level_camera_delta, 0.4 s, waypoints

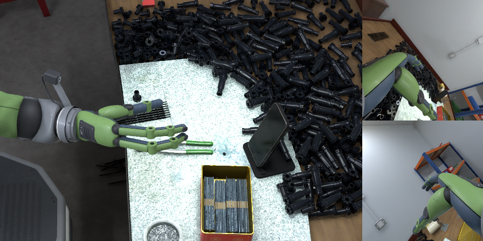R -25 749 606, 93 11 34, 36 -35 -87, 109, tips 7 -14 145, 23 110 144, 6 110 144. L -95 922 1236, 48 12 -87, -86 -14 -49, 118, tips 15 27 141, 23 -110 144, 6 -110 144. Camera 1921, 0 78 62, 100 0 0

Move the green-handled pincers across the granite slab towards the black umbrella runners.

R500500500500500500484t503519502 L500500500
